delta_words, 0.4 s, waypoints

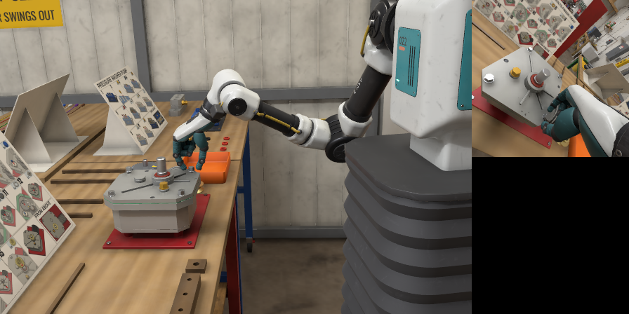R -132 422 1179, 0 100 7, -100 -1 8, 11, tips 15 28 124, 15 66 125, 6 43 74, -10 41 65, -21 39 60. Base. Camera 1442, -1 32 95, 100 4 0

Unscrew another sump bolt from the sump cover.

R right 2 down 1 away 2 tipnear 17 cw 50 tipleft 10 close 1t500500500i500501500m500500500r500500500l500501500 B500500500
